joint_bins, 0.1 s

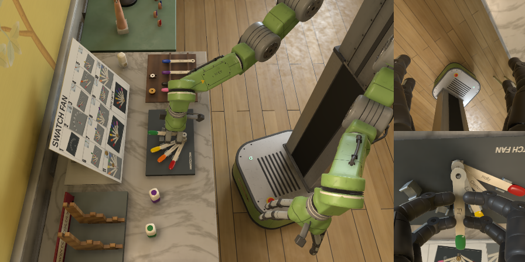R joints -18 10 36 49 141 105 92, 575 -58 855, 15 -5 -99, 30 96 0, 8, tips 18 -12 130, 18 12 131, -18 12 131, -18 -12 131. L joints 38 -38 85 70 63 -142 149, 386 397 1015, 16 -2 -99, 61 -79 12, 126, tips 18 74 147, 18 -74 147, -18 -74 147, -18 74 147. Torso joints 790. Base. Camera 704 535 1898, -18 -48 -86, -95 32 2

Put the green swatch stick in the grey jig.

128 128 128 128 128 128 128 0 128 128 128 128 128 128 128 128 128 128 128 128 128 128 128 128 128 128 128 255 128 128 128 128 128 128 128 128 128 128 128 128 128 128 128 128
